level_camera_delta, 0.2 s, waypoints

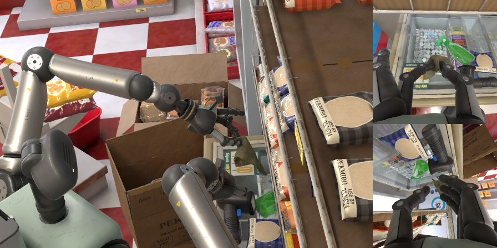R -15 1101 1126, 23 79 57, -93 0 37, 19, tips 0 -19 145, 23 17 147, 0 18 147, -23 17 147. L 18 1123 1357, 77 63 -8, -10 0 -99, 3, tips 0 15 147, 23 -90 139, 0 -6 143, -23 -104 128. Camera 2109, -7 61 79, 99 11 0

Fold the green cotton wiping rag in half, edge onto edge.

R500500500500500500501t500499500i500500500m500500500r500500500 L525497501499500494497t500496499i500500500m500506498r500500500
